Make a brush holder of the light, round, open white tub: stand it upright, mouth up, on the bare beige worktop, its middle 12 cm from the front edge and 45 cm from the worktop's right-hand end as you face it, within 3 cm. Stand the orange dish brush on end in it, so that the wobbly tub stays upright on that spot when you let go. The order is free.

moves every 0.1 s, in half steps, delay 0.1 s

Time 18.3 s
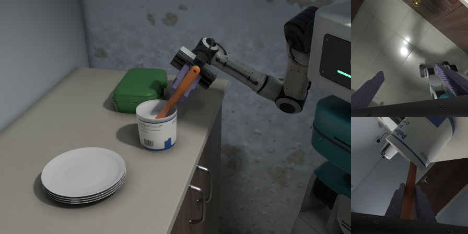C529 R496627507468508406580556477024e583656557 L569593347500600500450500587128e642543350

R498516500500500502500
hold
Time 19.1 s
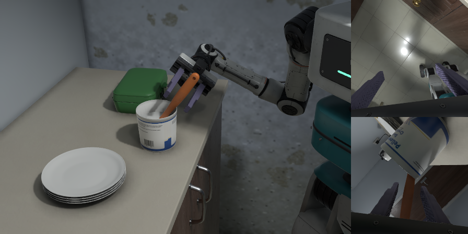C529 R495631507468508406579557478055e584657556 L569593347500600500450500587128e642543350

R513494544
R523484566
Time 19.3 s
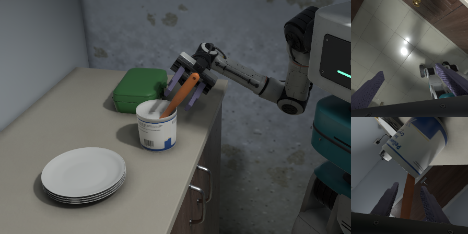C529 R496631511468508406579557478055e584656556 L569593347500600500450500587128e642543350

R528474580
R529460581
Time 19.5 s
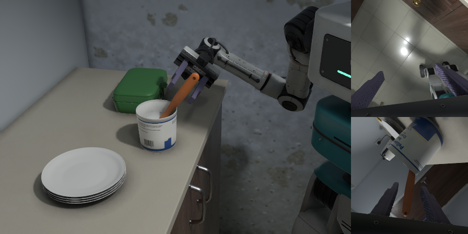C529 R499629519468508406579557478055e585655559 L569593347500600500450500587128e642543350

R525452574
R520458555
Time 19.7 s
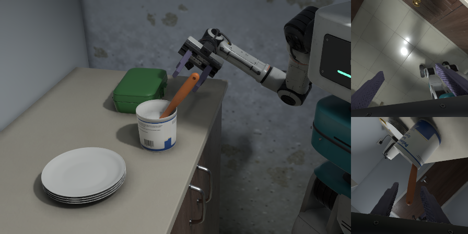C529 R502624528467508406579557478055e586652563 L569593347500600500450500587128e642543350

R513472536
R507486519
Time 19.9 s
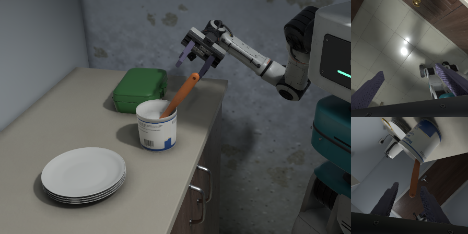C529 R504620533467508406579557478055e585649566 L569593347500600500450500587128e642543350

R501494506
hold
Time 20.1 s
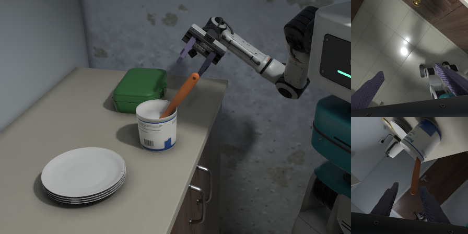C529 R504619535468508406579557478055e585648567 L569593347500600500450500587128e642543350

hold
hold
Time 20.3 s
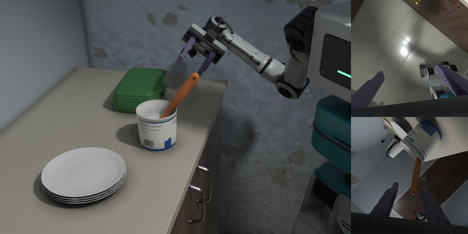C529 R504619535468508406579557478055e585648568 L569593347500600500450500587128e642543350

hold
hold
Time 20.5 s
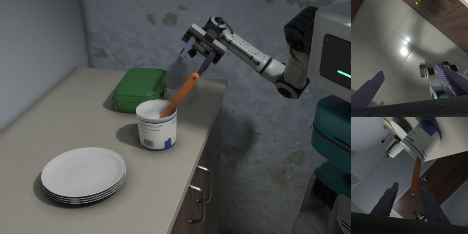C529 R504619535468508406579557478055e585648568 L569593347500600500450500587128e642543350

hold
hold
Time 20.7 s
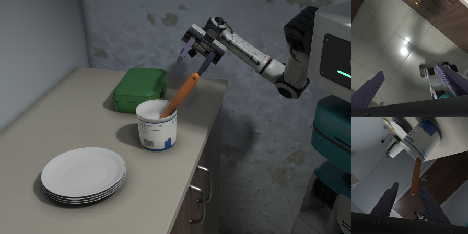C529 R504619535468508406579557478055e585648568 L569593347500600500450500587128e642543350

hold
hold
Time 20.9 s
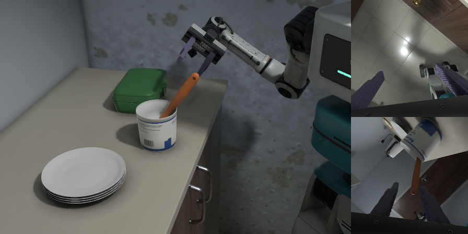C529 R504619535468508406579557478055e585648568 L569593347500600500450500587128e642543350

done
